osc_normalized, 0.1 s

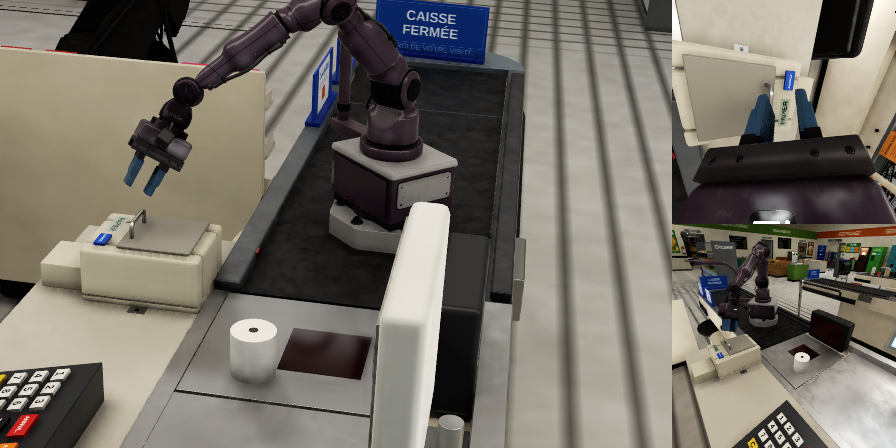R 556 -11 214, 55 2 -83, 78 -37 51, 29. Camera 1360 1662 987, -54 -73 -42, -82 58 4

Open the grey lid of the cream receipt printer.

[0.010, -0.043, -0.031, 0.056, -0.023, -0.127, 0.39]
